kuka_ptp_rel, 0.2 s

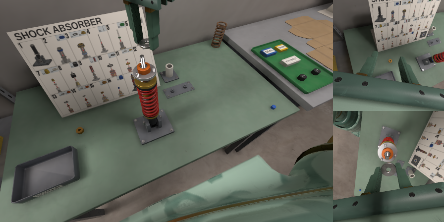R joints 133 28 -98 101 -98 114 -88, 448 -101 372, -1 -1 -100, 86 52 -1, 32. L joints 123 82 -90 127 -108 75 -1, 488 294 368, 61 -34 -71, -48 -88 1, 48. Torso joints 263. Camera 162 -27 544, 50 -21 -84, -39 -92 0

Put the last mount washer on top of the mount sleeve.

R: PTP_REL {A1 -0.04, A2 -0.01, A3 0.08, A4 0.19, A5 0.01, A6 -0.05, A7 0.24}
R: GRIP(0.8)
